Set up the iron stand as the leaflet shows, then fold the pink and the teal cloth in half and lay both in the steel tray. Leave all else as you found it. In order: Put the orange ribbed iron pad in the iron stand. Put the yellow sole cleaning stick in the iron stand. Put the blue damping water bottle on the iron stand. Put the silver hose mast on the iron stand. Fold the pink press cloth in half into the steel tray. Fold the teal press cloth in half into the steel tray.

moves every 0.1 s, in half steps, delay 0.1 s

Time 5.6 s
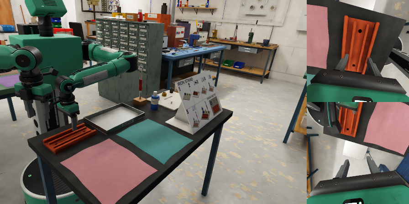C523 R400590411501600500596499471055e308534400 L406628458500600500420500561059e468559526

R511516483499560502500
R510514485497546501500e516494501
R509512489498528499500e512496501
R506504494498514499500
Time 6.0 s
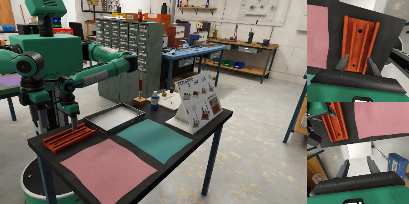C523 R403593407500600500578500437055e310533400 L407628458500600500420500560059e468559526

R502500501500504500500
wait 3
R499498502
R498496503
L499496504
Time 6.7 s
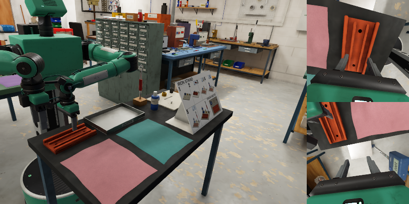C523 R403594406500600500576500435055e311533400 L407628458500600500420500560059e468559526

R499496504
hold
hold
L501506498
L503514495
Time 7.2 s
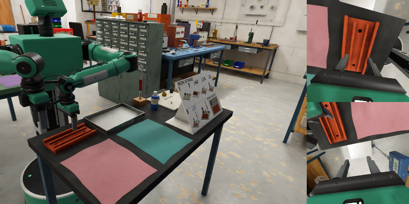C523 R403594407500600500576500435055e311533400 L407628459500600500420500560059e468559527

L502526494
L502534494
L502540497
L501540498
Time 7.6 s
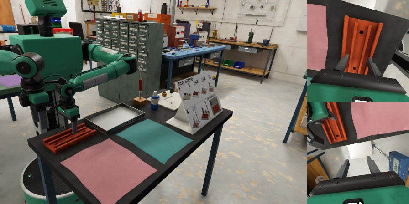C523 R403594407500600500576500435055e311533400 L407634457500600500420500560059e467564526

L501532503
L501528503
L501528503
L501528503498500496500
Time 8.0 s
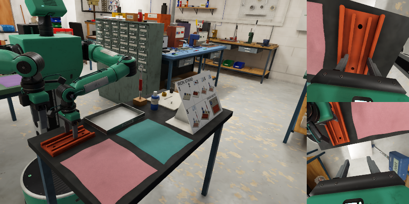C523 R403593407500600500576500435055e311533400 L407637456499600501420499561059e467565526

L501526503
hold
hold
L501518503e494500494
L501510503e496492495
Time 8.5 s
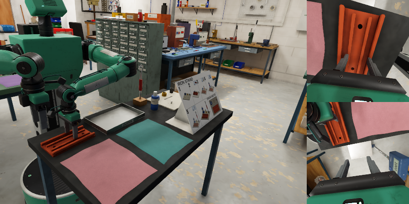C523 R403594407500600500576500435055e311533400 L407637456498600501420498561059e467566526

L500496500
L499484497
L499480487
L497484483
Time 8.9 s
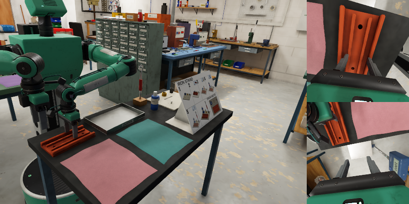C523 R403594406500600500576500435055e311533400 L407636456499600501420499561059e467564525

L498498484
L499512487
L499522494
L500526500
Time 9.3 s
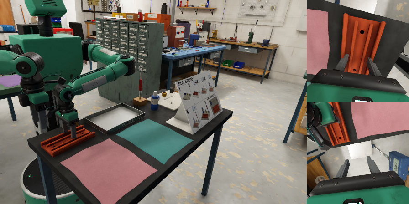C523 R403594407500600500576500435055e311533400 L407636452500600500420500561059e464564523

L499522502
L499514502
hold
L501500503
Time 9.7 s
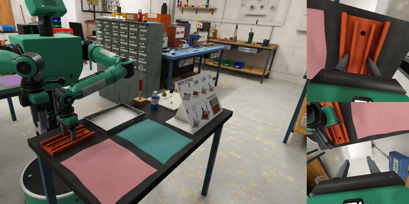C523 R403594407500600500576500435055e311533400 L407641452500600500420500561059e464567523

hold
hold
L501500503500500500484
L501502503
hold
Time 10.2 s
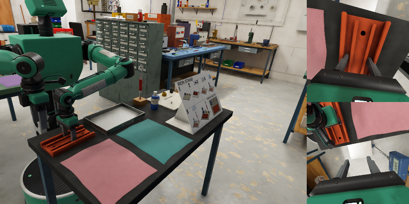C523 R403594407500600500576500435055e311533400 L407641452500600500420500561052e464567523

hold
L501502503
hold
L501490503500500500493
L501474506500500500504
